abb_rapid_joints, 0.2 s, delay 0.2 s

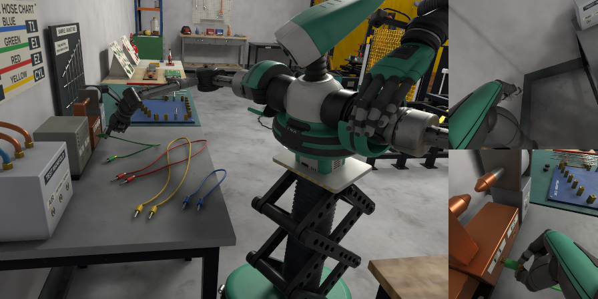R joints 81 85 -78 90 46 -78 143, 513 -632 52, 52 -14 -84, -44 -89 -13, 1, tips 13 34 124, 16 55 125, 7 45 63, -10 43 56, -22 42 51. L joints 134 92 -63 123 102 -108 34, 336 352 363, 0 0 -100, -100 0 0, 96, tips 15 12 123, 21 -106 124, 4 -106 125, -13 -107 122, -28 -104 102. Torso joints 177. Base. Camera 880 645 520, -56 -74 -38, -81 58 5
T_ROB_R: MoveAbsJ [80.6,84.7,-77.5,90.3,46.2,-78.4,142.6], vmax, fine, tool0;
T_ROB_R: g_MoveTo 1.2;
T_ROB_R: Set_thumb [13.4,33.9,124.1];
T_ROB_R: Set_index [16.2,55.1,125.5];
T_ROB_R: Set_middle [6.8,45.1,63.1];
T_ROB_R: Set_ring [-10.1,42.7,55.9];
T_ROB_R: Set_little [-21.8,42.2,50.9];
T_ROB_L: MoveAbsJ [133.6,91.9,-63.1,123.5,102.3,-107.6,33.6], vmax, fine, tool0;
T_ROB_L: g_MoveTo 96.0;
T_ROB_L: Set_thumb [15.0,12.0,123.1];
T_ROB_L: Set_index [21.1,-105.7,124.2];
T_ROB_L: Set_middle [4.0,-106.2,125.3];
T_ROB_L: Set_ring [-12.6,-106.9,121.5];
T_ROB_L: Set_little [-28.1,-104.4,102.2];
Set_torso [177.0];
Set_base [0.0,0.0,0.0];

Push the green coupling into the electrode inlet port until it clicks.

T_ROB_R: MoveAbsJ [80.7,83.3,-77.3,88.0,45.9,-77.5,141.9], vmax, fine, tool0;
T_ROB_R: g_MoveTo 0.1;
T_ROB_R: Set_thumb [16.6,56.0,116.0];
T_ROB_R: Set_index [20.1,33.8,116.0];
T_ROB_R: Set_middle [6.8,45.2,63.1];
T_ROB_R: Set_ring [-10.1,42.6,56.1];
T_ROB_R: Set_little [-21.4,42.3,50.7];
T_ROB_L: MoveAbsJ [133.4,91.5,-63.2,123.4,102.1,-107.5,33.8], vmax, fine, tool0;
Set_base [0.2,-0.2,0.0];
